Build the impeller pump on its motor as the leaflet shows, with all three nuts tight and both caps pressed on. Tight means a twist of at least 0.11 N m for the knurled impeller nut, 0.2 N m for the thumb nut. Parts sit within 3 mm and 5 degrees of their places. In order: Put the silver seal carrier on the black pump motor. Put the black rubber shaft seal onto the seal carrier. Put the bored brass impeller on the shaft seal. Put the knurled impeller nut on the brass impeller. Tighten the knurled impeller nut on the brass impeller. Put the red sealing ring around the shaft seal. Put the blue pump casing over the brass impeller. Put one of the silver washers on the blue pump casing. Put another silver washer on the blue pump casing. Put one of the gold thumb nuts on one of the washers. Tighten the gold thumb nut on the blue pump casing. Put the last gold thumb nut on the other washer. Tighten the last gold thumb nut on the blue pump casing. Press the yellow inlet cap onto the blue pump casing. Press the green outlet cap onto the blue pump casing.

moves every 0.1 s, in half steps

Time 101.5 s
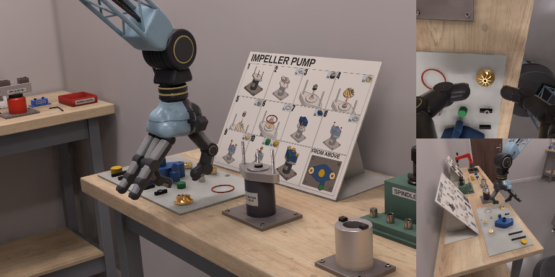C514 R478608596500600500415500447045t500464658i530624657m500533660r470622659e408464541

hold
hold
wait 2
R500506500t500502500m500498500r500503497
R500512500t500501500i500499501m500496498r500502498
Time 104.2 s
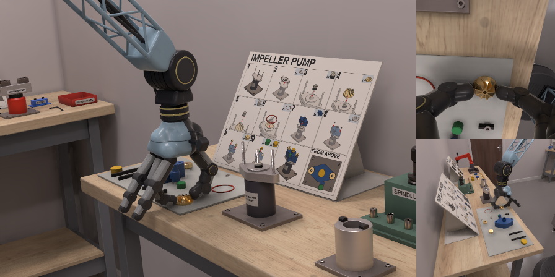C514 R478618597500600500416500446032t500470658i530620661m500525660r470619661e412471541

Rt500506498i500491507m500491497r500492506
Ri500492506r500492506
Rt500507498i500492505m500490497r500492505
Ri500492505r500492505
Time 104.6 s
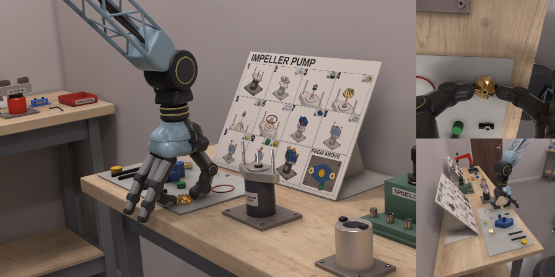C514 R478618597500600500416500446031t500470658i530609669m500525660r470609668e412471541

R500498500i500492505m500490496r500492505
R500496500i500492505r500492505
R500492500r500492505
R500486500r500492504
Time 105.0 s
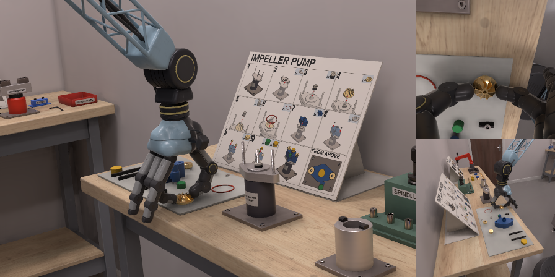C514 R478617597500600500416500446031t500470658i530601674m500525660r470600674e412470541

R500484500
R500486502
R500488502
R500490500e494500497
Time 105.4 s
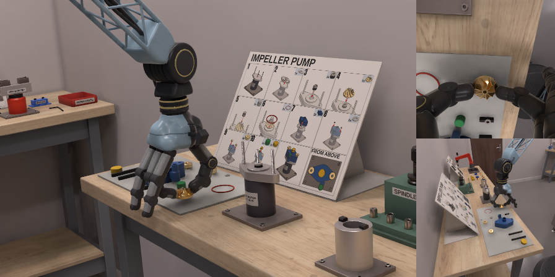C514 R478614597500600500416500446031t500471658i530600675m500525660r470596676e411468541

hold
R500496500
hold
hold
hold
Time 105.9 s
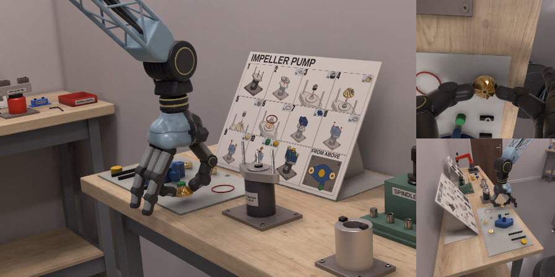C514 R478614597500600500416500446031t500471658i530600675m500525660r470596676e410468541

R500500498
R500498498
R500496498
R502494500
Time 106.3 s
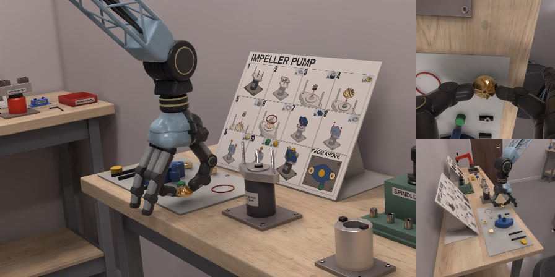C514 R478613596500600500416500446031t500471658i530600675m500525660r470596676e410468541

R502494500
R502494500
R500494498
R502494498
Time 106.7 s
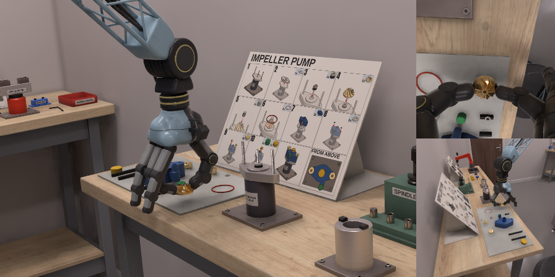C514 R478612596500600500416500446031t500471658i530600675m500525660r470596676e410467541

R502492498
hold
R500494500
R500494500
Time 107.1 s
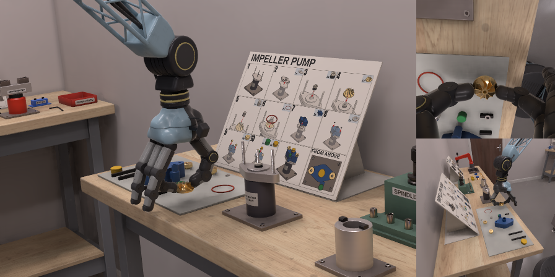C514 R478611596500600500416500446031t500471658i530600675m500525660r470596676e409467541

R502494498
hold
R500498500
hold
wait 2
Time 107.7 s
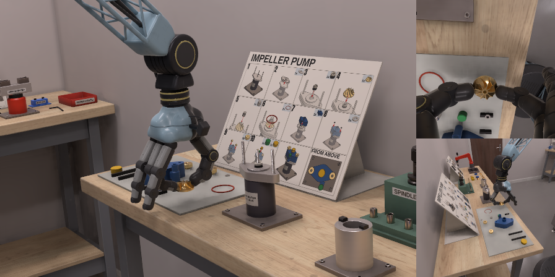C514 R478610596500600500416500447031t500471658i530600675m500525660r470596676e409466541

R502488498
R505474493
R509460489
R513452487
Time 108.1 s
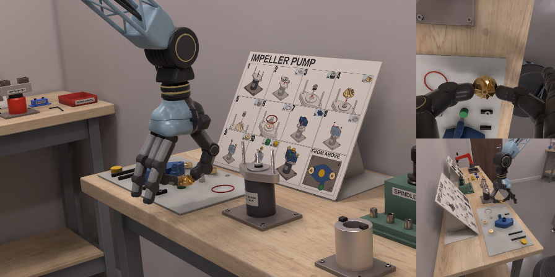C514 R480606594500600500416500446031t500471658i530600675m500525660r470596676e407463541

R515450486
R513452487
R513452487
R513452485e481482496
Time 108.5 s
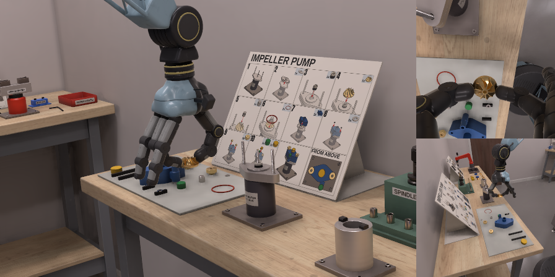C514 R482595591500600500415500447031t500471658i530600675m500525660r470596676e404457541

R516456480
R520462476
R529468473
R533476471
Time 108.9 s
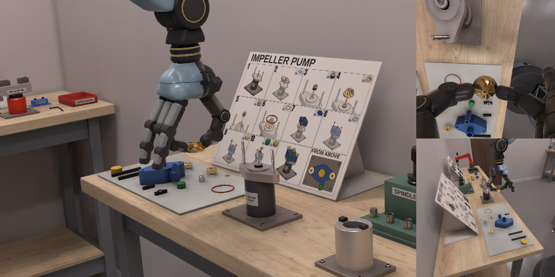C514 R487587587500600500416500446031t500471658i530600675m500525660r470596676e401455540

R535480466
R535480464
R537480466
R537480468
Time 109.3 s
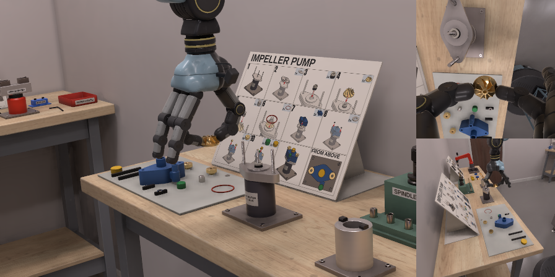C514 R494583579500600500415500447031t500471658i530600675m500525660r470596676e402457539

R539484472
R540488474
R544494480
R546498481
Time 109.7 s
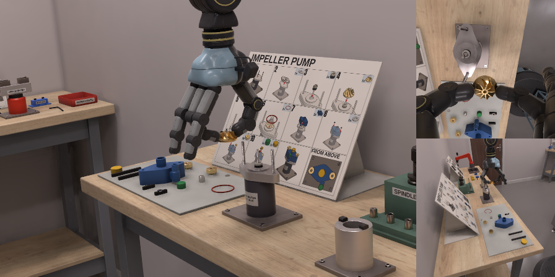C514 R503580574500600501416500446031t500471658i530600675m500525660r470596676e405460540

R549502483
R549504485
R545512488
R537518492
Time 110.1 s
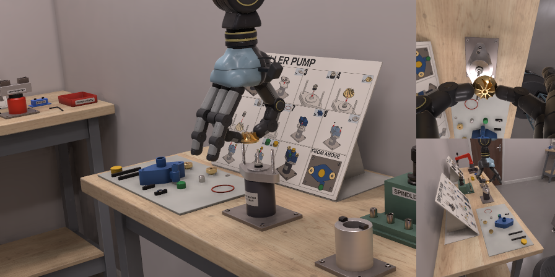C514 R513581571500600501416500446031t500471658i530600675m500525660r470596676e411465543

R522520498
R510516501
R502510502
hold
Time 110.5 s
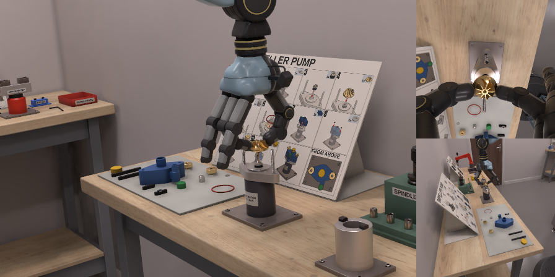C514 R516585571500600500416500446031t500471658i530600675m500525660r470596676e414469544

hold
hold
hold
R498500502
hold
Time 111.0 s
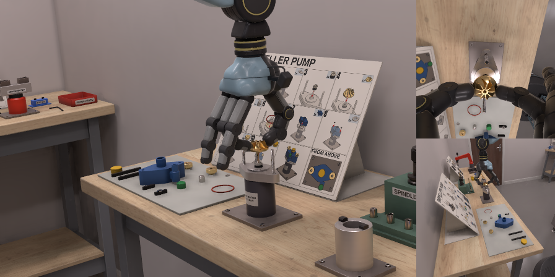C514 R516585571500600500416500446031t500471658i530600675m500525660r470596676e414469544

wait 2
R500500500
hold
R500502500
R500504500
hold
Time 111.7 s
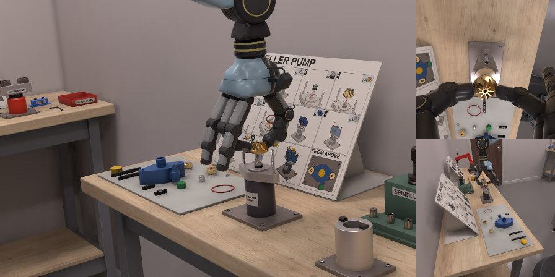C514 R516586571500600500416500446031t500471658i530600675m500525660r470596676e414469544

R498504500
hold
hold
hold
R500500500
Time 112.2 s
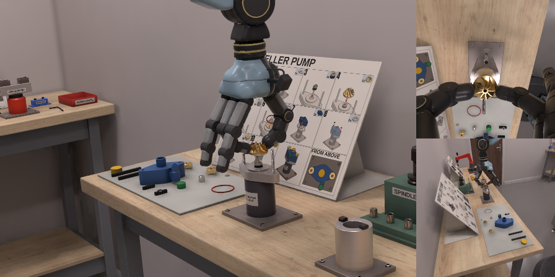C514 R516586571500600500416500446031t500471658i530600675m500525660r470596676e414469544

R500502500
R500504500
hold
R500502500
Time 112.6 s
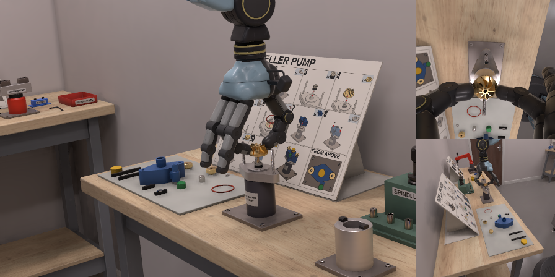C514 R516587571500600500416500446031t500471658i530600675m500525660r470596676e414470544

R500502500
R500502500
R500502500
hold
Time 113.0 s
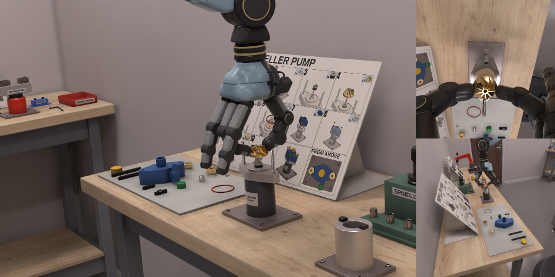C514 R516588571500600500416500446031t500471658i530600675m500525660r470596676e414470544

hold
hold
R500502500
hold
R500504500
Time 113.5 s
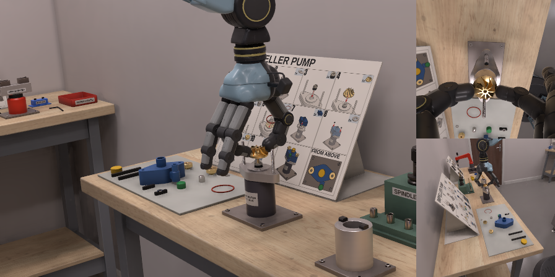C514 R516588571500600500416500446031t500471658i530600675m500525660r470596676e414470544

R500506500
R500508500
R500506498t500507496m500491497r500499501
R500506498
